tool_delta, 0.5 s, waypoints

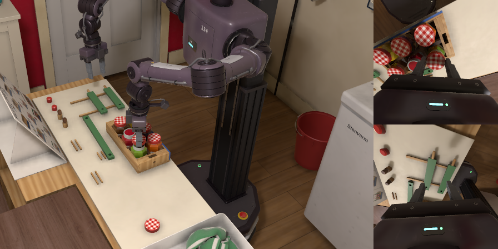R -290 1141 1665, 10 98 -15, 62 6 78, 55. L -90 1154 1296, 0 100 0, 7 0 -100, 49. Base. Camera 1280, 4 64 77, 100 -7 0

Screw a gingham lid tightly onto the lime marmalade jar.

R499500500500500500500 L500502518500500500490 B500500500
